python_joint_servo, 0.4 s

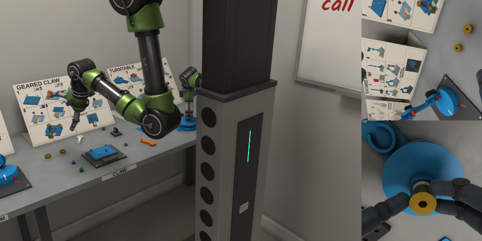R joints 0 -17 112 -27 -64 -136, 408 -267 65, 0 0 -100, -77 63 -1, 21, tips 0 -21 129, 12 16 131, -12 19 131. L joints 19 -16 133 1 -100 -4, 464 341 232, 80 21 -56, -54 -14 -83, 126, tips 0 75 145, 12 -74 147, -12 -74 147. Torso joints 686. Base. Camera -733 751 692, 70 -59 -39, -65 -76 -1
right.servo_j([0.002, -0.293, 1.946, -0.472, -1.119, -2.367])
right.gripper.move(0.021)
right.move_thumb(0.000, -0.021, 0.129)
right.move_index(0.012, 0.016, 0.131)
right.move_middle(-0.012, 0.019, 0.131)
left.servo_j([0.331, -0.281, 2.313, 0.020, -1.751, -0.067])
left.gripper.move(0.126)
left.move_thumb(0.000, 0.075, 0.145)
left.move_index(0.012, -0.074, 0.147)
left.move_middle(-0.012, -0.074, 0.147)
torso.move(0.686)
base.move(0.000, 0.000, 0.000)

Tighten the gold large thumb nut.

right.servo_j([-0.015, -0.284, 1.940, -0.517, -1.167, -2.278])
right.gripper.move(0.005)
right.move_thumb(0.000, -0.017, 0.128)
right.move_index(0.012, 0.013, 0.129)
right.move_middle(-0.012, 0.017, 0.130)
